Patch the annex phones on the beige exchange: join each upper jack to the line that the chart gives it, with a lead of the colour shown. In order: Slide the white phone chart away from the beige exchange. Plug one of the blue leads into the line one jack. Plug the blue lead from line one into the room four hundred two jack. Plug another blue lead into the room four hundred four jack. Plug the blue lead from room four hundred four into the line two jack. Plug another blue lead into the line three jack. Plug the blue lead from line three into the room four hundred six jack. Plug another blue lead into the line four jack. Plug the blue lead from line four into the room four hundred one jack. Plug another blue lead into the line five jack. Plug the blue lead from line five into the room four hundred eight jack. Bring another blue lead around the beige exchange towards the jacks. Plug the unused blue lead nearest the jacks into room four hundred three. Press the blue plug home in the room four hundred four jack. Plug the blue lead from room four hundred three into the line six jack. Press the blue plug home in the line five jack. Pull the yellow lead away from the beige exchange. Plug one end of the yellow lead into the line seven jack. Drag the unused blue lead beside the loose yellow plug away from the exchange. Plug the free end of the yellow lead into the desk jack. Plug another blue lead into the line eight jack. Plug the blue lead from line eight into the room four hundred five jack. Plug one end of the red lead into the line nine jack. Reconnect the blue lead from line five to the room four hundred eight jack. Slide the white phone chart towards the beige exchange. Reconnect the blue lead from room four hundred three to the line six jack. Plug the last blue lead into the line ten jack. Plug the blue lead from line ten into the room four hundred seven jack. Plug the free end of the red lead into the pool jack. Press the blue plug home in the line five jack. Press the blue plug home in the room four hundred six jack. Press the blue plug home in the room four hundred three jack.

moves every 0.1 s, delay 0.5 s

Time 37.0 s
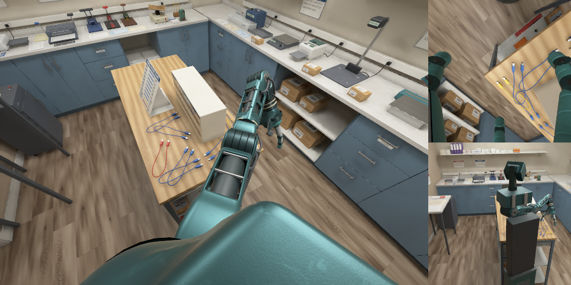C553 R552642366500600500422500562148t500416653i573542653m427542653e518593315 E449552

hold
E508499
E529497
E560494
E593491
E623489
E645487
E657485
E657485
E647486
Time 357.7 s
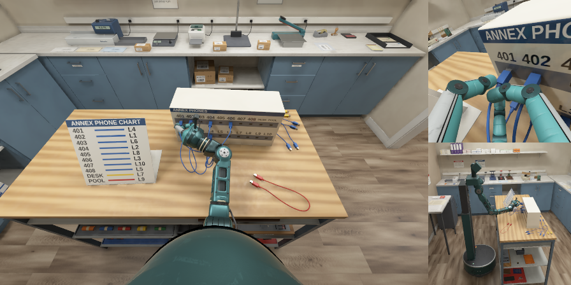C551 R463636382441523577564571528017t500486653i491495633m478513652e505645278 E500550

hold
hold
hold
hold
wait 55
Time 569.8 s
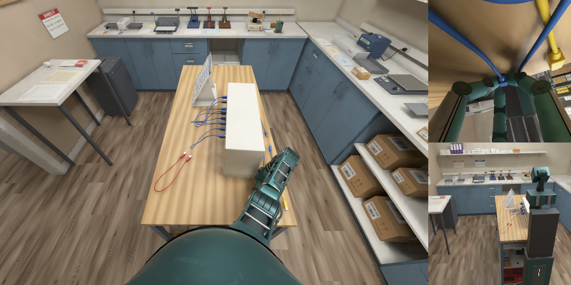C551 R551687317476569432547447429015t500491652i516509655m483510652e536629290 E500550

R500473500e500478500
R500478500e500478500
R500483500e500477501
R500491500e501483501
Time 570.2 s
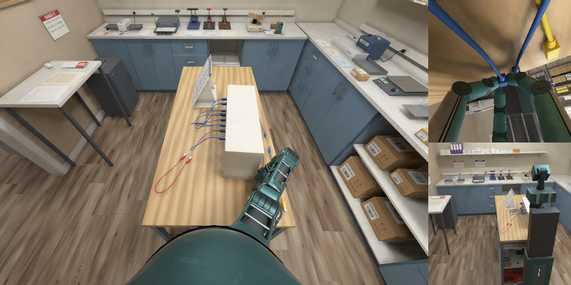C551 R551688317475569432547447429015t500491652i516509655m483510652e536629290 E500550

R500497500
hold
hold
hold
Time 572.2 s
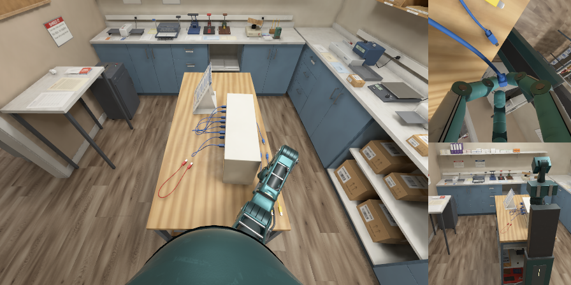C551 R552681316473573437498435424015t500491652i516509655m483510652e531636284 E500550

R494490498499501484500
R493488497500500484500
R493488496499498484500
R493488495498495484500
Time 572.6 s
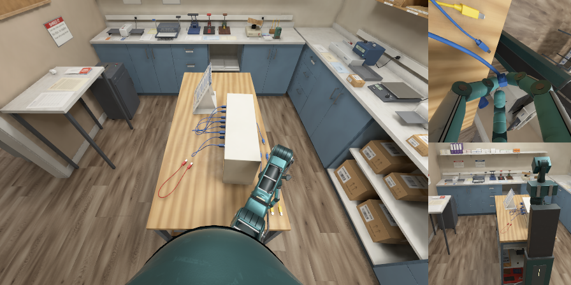C551 R553679314485578440478438425015t500491652i516509655m483510652e526640281 E500550

R492487495497493486500
R491487496497491487500
R491487496496489488500
R490488496495488489500
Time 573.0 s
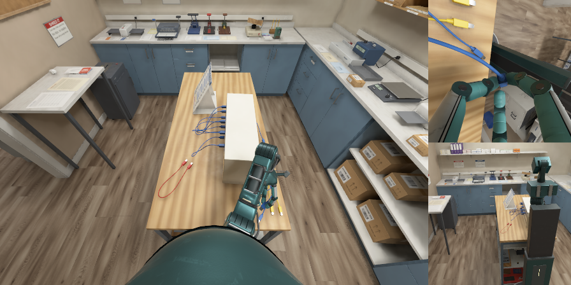C551 R552675313503580440463445425015t500491652i516509655m483510652e519643278 E500550

R489488497495488490500
R488489498495487491500
R488490499495486492500
R488490499495486493500
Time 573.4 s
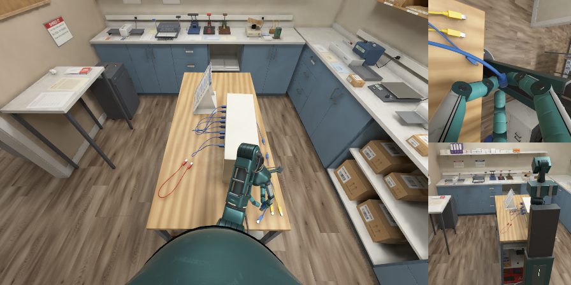C551 R549669311525576440459452423015t500491652i516509655m483510652e512645275 E500550

R487490500495486493500
R486490500495486493500
R486490500494486493500
R486489500494487493500
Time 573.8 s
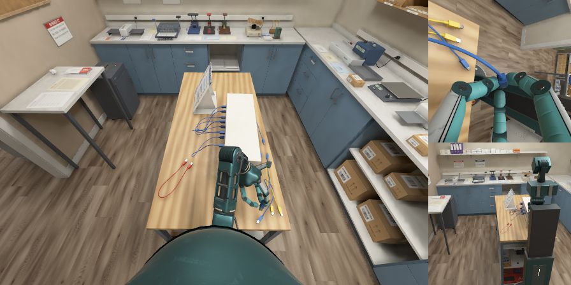C551 R546664310546567442466452419015t500491652i516509655m483510652e506647271 E500550

R486489500495487494500
R485490500495486494500
R485490500494486494500
R485490499495487494500
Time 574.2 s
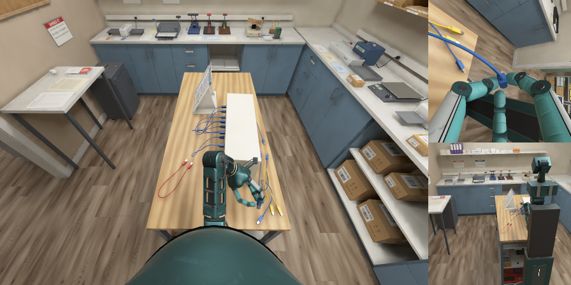C551 R541660310564557449478450416015t500491652i516509655m483510652e502649267 E500550

R488492500496490495500
R492496500497493497500
hold
hold
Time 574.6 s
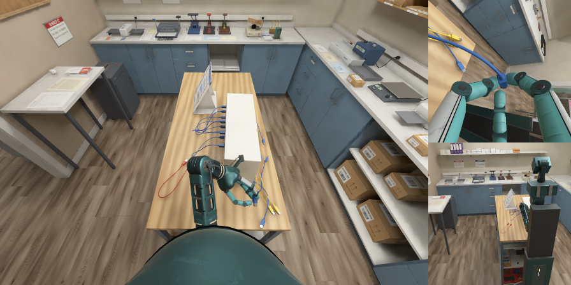C551 R535655310578547459490445417015t500491652i516509655m483510652e499650262 E500550

hold
R498495502500498498500
R494490504500495496500
R491484506499491494500
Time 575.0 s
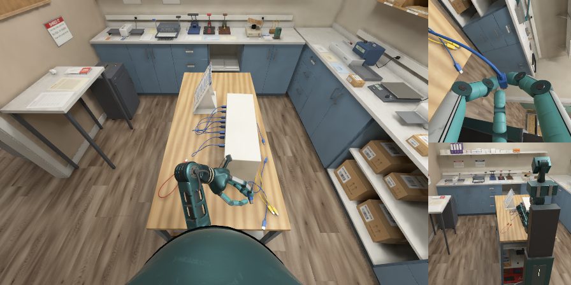C551 R531651310587539469498440420015t500491652i516509655m483510652e497651259 E500550

R490480507499489493500
R489478507499488492500
R489477507498488492500
R489477507498488491500
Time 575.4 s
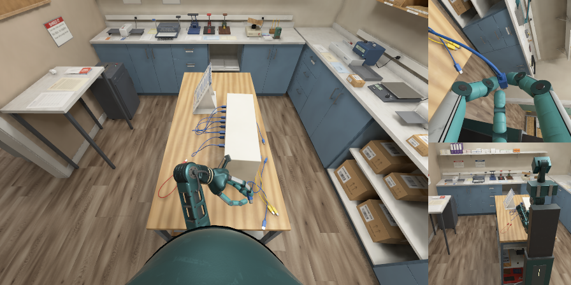C551 R530651311588538471499440420015t500491652i516509655m483510652e497651259 E500550

R489476508498488491500
R490476507497488491500
R491477507497489491500
R493482505498492492500
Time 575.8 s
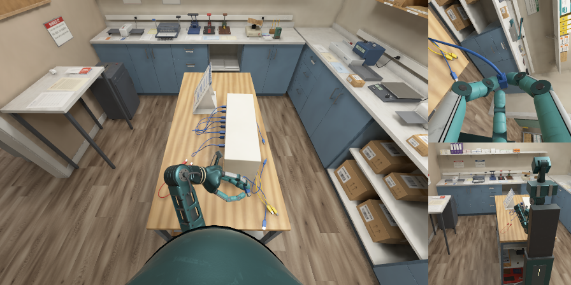C551 R526643314594529484505439421015t500491652i516510655m483510652e495651258 E500550

R496488503499495495500
R498494501
R500498500500500499500
R500500500500500499500
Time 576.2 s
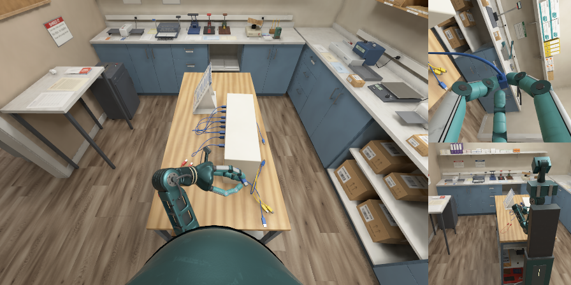C551 R522633317599517500511435424015t500491652i516510655m483510652e493651258 E500550

hold
hold
hold
hold
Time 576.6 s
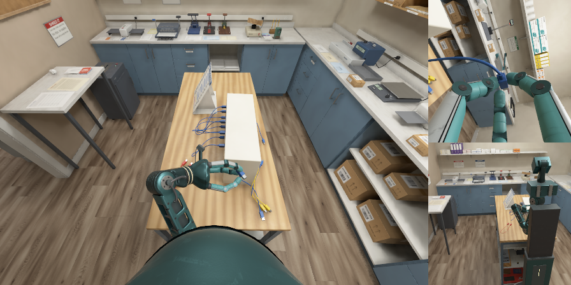C551 R520627319599510508512433427015t500491652i516510655m483510652e492651258 E500550

hold
hold
hold
hold
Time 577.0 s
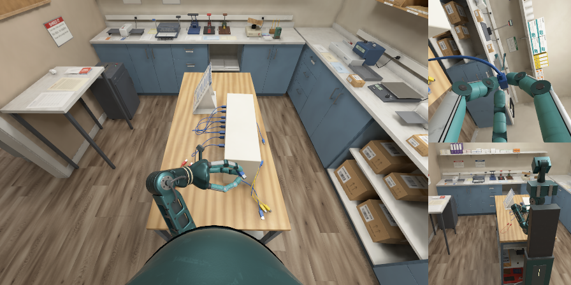C551 R520627319599509508512433427015t500491652i516510655m483510652e492651257 E500550

hold
hold
hold
hold
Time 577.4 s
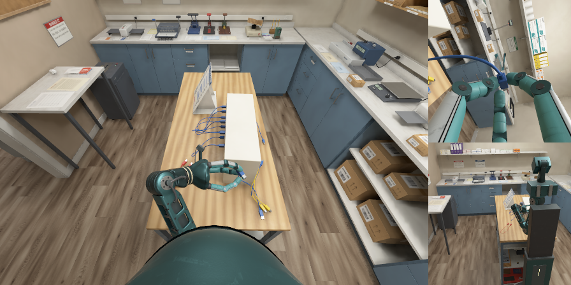C551 R520627319599509508512433427015t500491652i516510655m483510652e492651257 E500550

hold
hold
hold
hold
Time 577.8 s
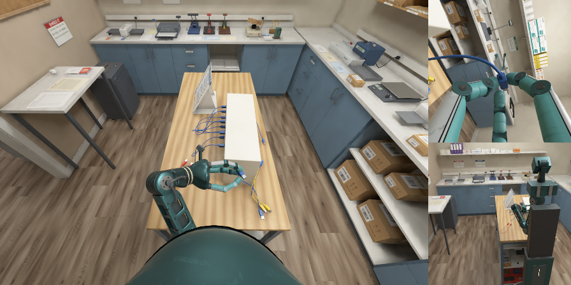C551 R520627319599509508512433427015t500491652i516510655m483510652e492651257 E500550

hold
R502501500499500497500
R504501499498499493500
R507502499497498488500
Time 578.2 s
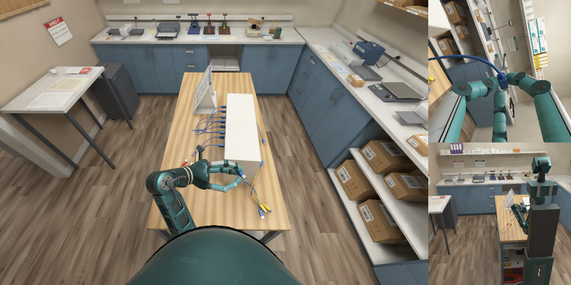C551 R520627319599509508512433427015t500491652i517510655m483510652e492651257 E500550

R508503499496497484500
R508503500495497483500
R507502501495496483500
R506501501495496483500
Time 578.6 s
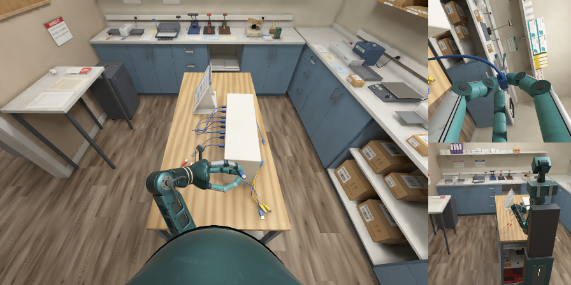C551 R520627319599507508511433427015t500491652i517510655m483510652e493651257 E500550

R504501501494495483500
R503499501494495484500
R503498502495495484500
R502497502495494483500
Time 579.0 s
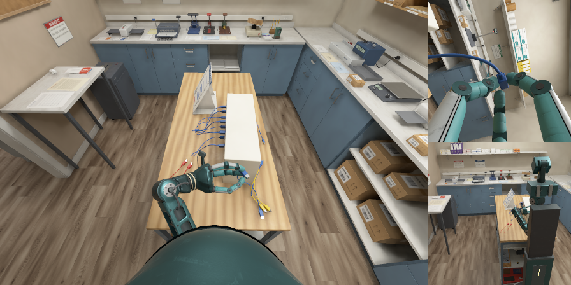C551 R523627319599488512499428431015t500491652i517510655m483510652e497652250 E500550

R500496502495494483500
R499493501495494484500
R499491501496494484500
R500490500496495483500
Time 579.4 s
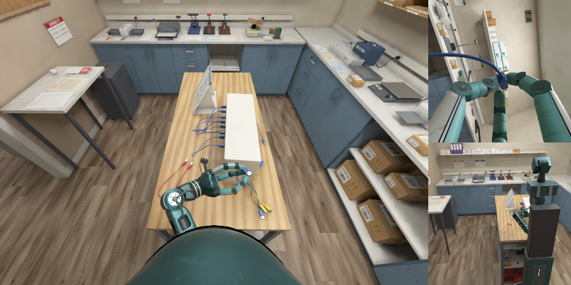C551 R525627320592466520485424436015t500491652i517510655m483510652e502653243 E500550

R502490499495497483500
R503490498494498483500
R504491497494499483500
R504492497493500483500
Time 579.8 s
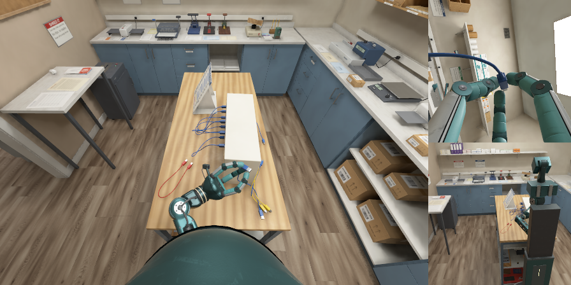C551 R525624321579447529472425440015t500492652i517510655m483510652e505652236 E500550

R505493498492501484500
R504494499492502484500
R503496500491502484500
R502496503490501485500
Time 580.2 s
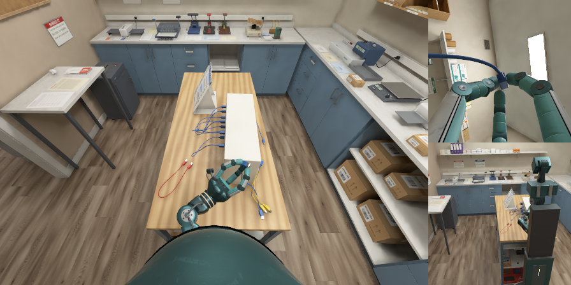C551 R525620321563432537458430443015t500492652i517510655m483510652e508652229 E500550

R500496506490500486500
R498491510491499486500
R496487512491499487500
R496486509494499491500
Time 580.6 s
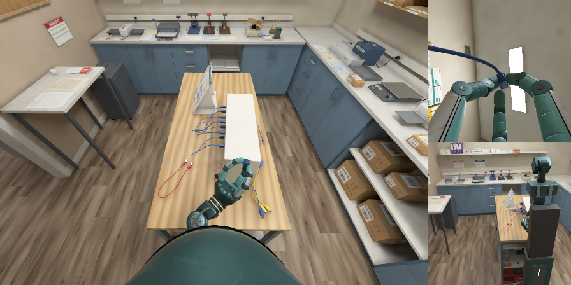C551 R526617320546423545441436450015t500492652i517510655m483510652e508650223 E500550

R498490506497499495500
R499494502
hold
hold
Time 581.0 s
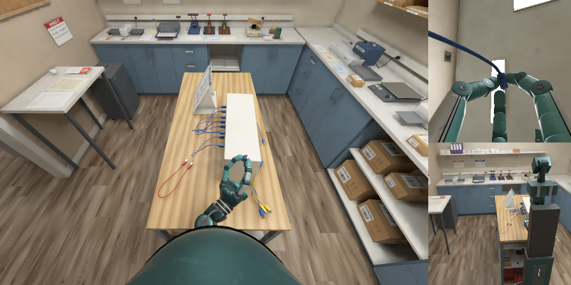C551 R526614323529422555428444459015t500492652i517510655m483510652e506649219 E500550

R500500500
hold
hold
hold
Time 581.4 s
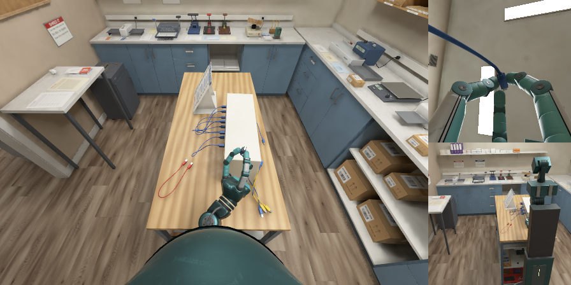C551 R524610326521423560423449461015t500492652i517510655m483510652e504650219 E500550

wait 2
R500495501500500499500
R499491501500500497500
R497485501499500495500
R496482502499500494500
R496480501499500494500
R497480501500500494500
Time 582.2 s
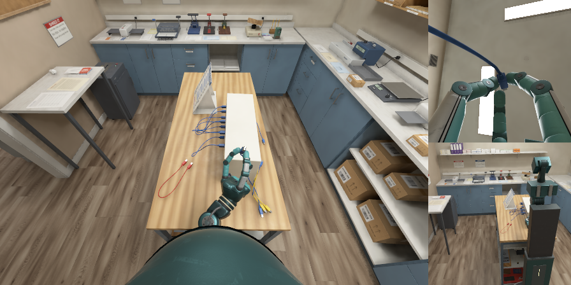C551 R524610326521423560424449461015t500492652i517510655m483510652e504650219 E500550

R497480500499501494500
R497480501499502494500
R497480501499503495500
R497480502500502496500
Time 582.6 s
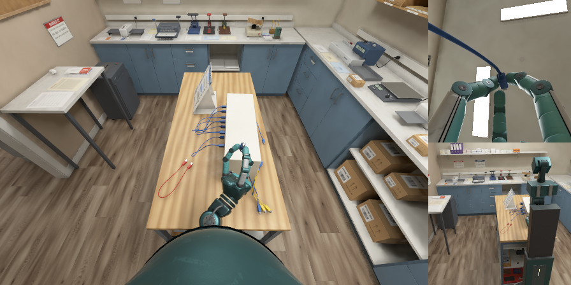C551 R523604326516422560421453461015t500492652i517510655m483510652e504650219 E500550

R498480503500501497500
R498481504
R498485504
R498490502
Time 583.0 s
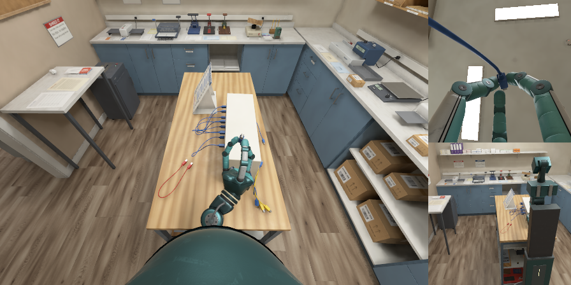C551 R522596327511422561416460463015t500492652i517510655m483510652e503650221 E500550

hold
R500499500
hold
hold
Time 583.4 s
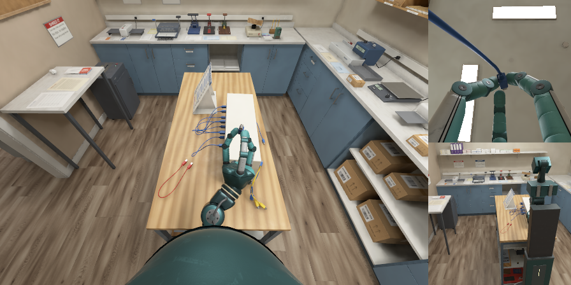C551 R521588328508421561414464465015t500492652i517510655m483510652e503651225 E500550

hold
hold
hold
hold
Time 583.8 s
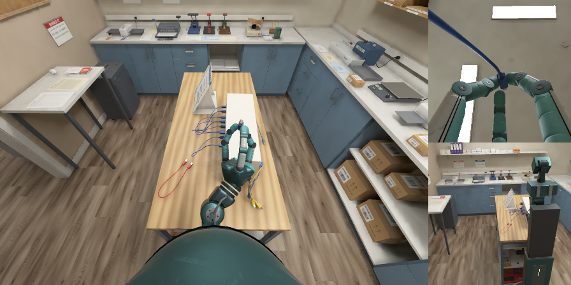C551 R520586328508421561414464465015t500492652i517510655m483510652e503651227 E500550

hold
hold
hold
hold
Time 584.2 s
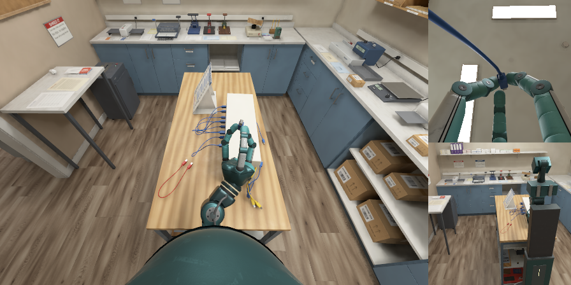C551 R520586329508421561414463465015t500492652i517510655m483510652e503651227 E500550

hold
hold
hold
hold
